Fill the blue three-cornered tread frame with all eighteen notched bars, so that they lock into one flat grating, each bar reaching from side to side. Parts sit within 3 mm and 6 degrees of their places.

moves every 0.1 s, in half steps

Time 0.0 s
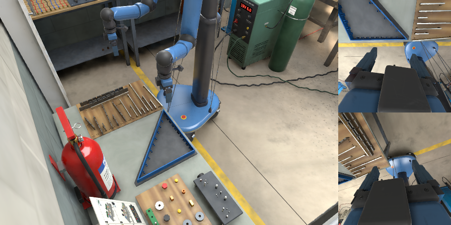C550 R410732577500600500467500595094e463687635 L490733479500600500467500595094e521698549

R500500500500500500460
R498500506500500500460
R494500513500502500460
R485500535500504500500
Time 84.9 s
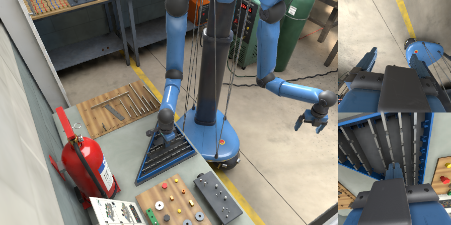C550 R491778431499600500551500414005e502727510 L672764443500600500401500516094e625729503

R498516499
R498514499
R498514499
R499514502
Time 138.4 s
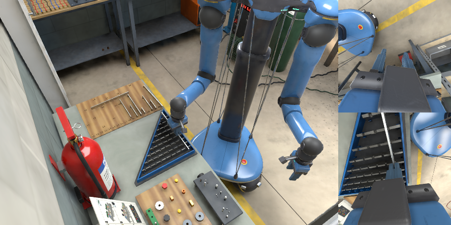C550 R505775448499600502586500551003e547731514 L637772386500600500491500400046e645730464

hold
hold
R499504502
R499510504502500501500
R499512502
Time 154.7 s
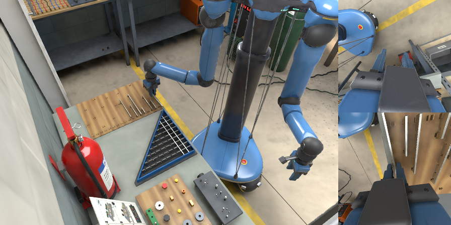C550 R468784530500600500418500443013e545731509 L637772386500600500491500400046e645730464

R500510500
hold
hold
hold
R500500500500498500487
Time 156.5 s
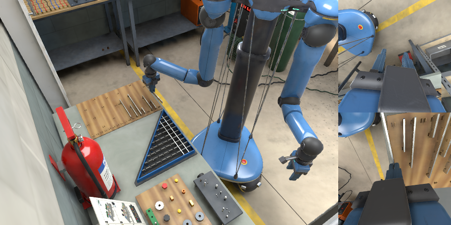C550 R468775530499600500418499443003e544731509 L637772386500600500491500400046e645730464

hold
R500498500
hold
R501496496
R503492488
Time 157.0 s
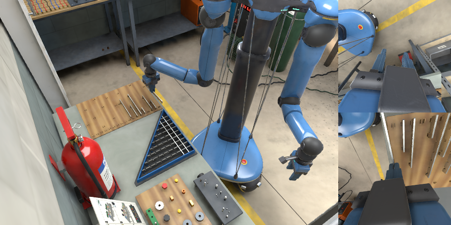C550 R468774529500600500418500443003e544731509 L637772386500600500491500400046e645730464

R506486464500502500500
R512484431
R518488403502502501500
R524494384
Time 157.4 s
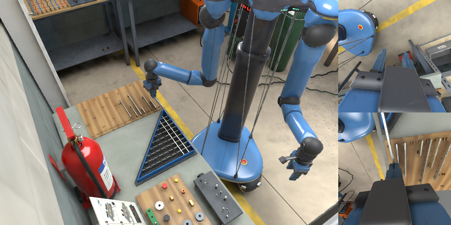C550 R471772512499600502417500444003e549731509 L637772386500600500491500400046e645730464

R529498375500502500500
R531500374500504500500
R531502376
R533502374498502499500
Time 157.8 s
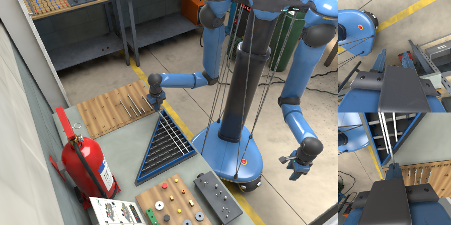C550 R478772485499600503416500446003e551730512 L637772386500600500491500400046e645730464

R535500375498504499500
R539500376
R541500377498502499500
R542498379500502500500
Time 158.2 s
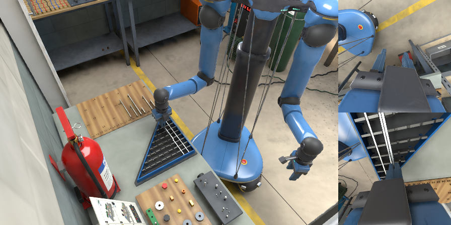C550 R486772458498600503415500447003e545731510 L637772386500600500491500400046e645730464

R539498391500504500500
R531502409
R521506437
R512508468
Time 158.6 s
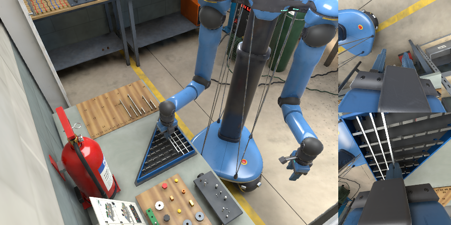C550 R492773441498600504414500449003e539730503 L637772386500600500491500400046e645730464

R503508488
R501506498
R500504500
hold
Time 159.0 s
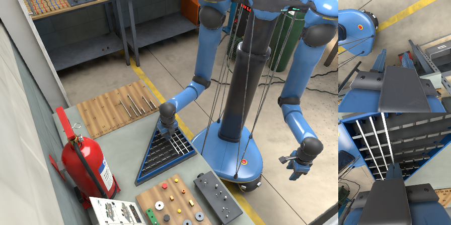C550 R493774440498600503414500449003e539730502 L637772386500600500491500400046e645730464

hold
hold
R500504500
R500508500
R502512499
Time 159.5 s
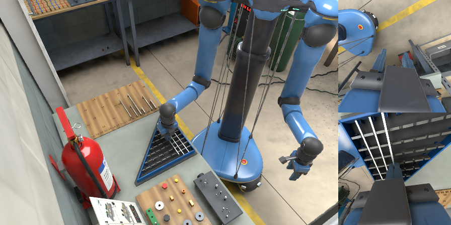C550 R493775440498600503414500449003e539730502 L637772386500600500491500400046e645730464

R502512499
R503506497
R504502495
R504504495498500499500
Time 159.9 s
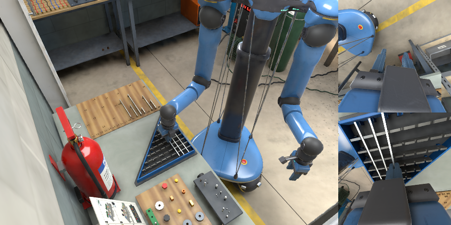C550 R493778439498600503414500449003e539730502 L637772386500600500491500400046e645730464

R501506496494500498500
R501510498
R500512500
R500510500499500498500
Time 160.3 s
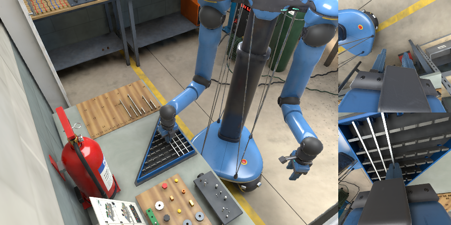C550 R493779439499600501414500449003e540731503 L637772386500600500491500400046e645730464

R500508500
R502506501
R502504499
hold
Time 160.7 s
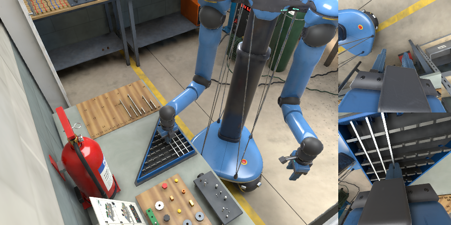C550 R493781439500600501414500449003e540731503 L637772386500600500491500400046e645730464

hold
R502502499498500499515
R502502499498500499510
hold
hold
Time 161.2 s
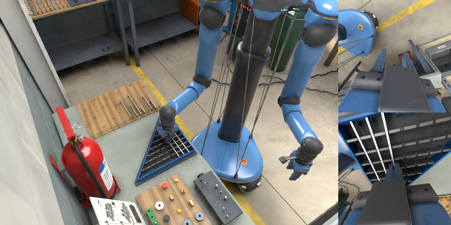C550 R493781439499600500414500449012e540731503 L637772386500600500491500400046e645730464

hold
hold
R499502502
hold
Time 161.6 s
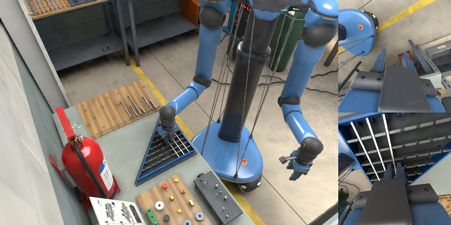C550 R493781439500600500414500449013e540731503 L637772386500600500491500400046e645730464

hold
R500494500
R499486502
R492474512
